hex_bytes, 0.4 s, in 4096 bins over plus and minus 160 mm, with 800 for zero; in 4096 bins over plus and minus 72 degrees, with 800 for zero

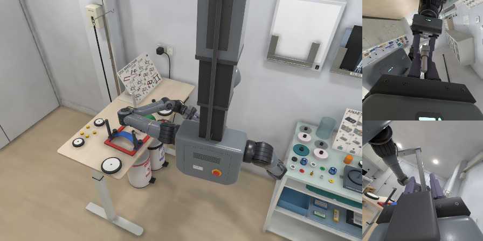R 176 1126 1259, -68 -73 -6, 53 -55 65, 37. L 128 1136 1302, 80 8 -59, 52 -57 64, 15. Base. Camera 2228, 0 66 75, 100 1 0

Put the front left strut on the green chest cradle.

7EB7DF87D8028037F19AC7FC7F67FF800800800FF8800800800
